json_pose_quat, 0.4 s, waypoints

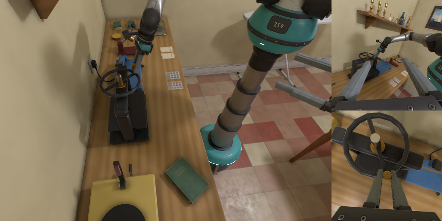R 369 -438 1110, 34 -21 -92, -52 -85 0, 18. L 348 96 1358, -9 -99 -7, -93 6 35, 80. Camera 795 58 1635, -49 -36 -79, -61 79 1
{"right": {"position": [0.369, -0.438, 1.110], "rotation": [0.055, 0.943, -0.265, 0.194], "gripper": 0.018}, "left": {"position": [0.348, 0.096, 1.358], "rotation": [0.578, 0.581, -0.443, 0.362], "gripper": 0.080}}

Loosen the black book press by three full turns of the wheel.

{"right": {"position": [0.411, -0.525, 1.108], "rotation": [0.059, 0.939, -0.267, 0.211], "gripper": 0.015}, "left": {"position": [0.350, 0.095, 1.357], "rotation": [0.578, 0.582, -0.443, 0.362]}}
